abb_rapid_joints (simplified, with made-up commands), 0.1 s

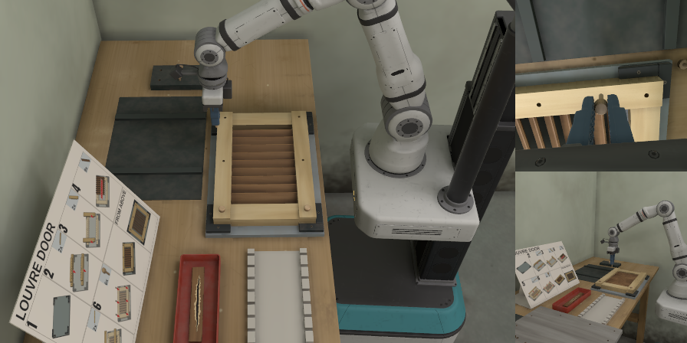R joints -3 17 107 0 56 0, 540 20 95, 0 -1 -100, 5 -100 1, 13. Torso joints 380. Base. Camera 374 1135 1175, 3 -66 -75, -100 -5 0
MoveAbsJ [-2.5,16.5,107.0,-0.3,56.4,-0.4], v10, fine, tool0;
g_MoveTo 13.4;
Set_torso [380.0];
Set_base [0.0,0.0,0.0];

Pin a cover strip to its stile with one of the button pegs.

MoveAbsJ [-7.8,15.6,108.3,0.0,56.2,4.6], v300, fine, tool0;
g_MoveTo 0.0;
Set_base [0.2,0.0,0.0];
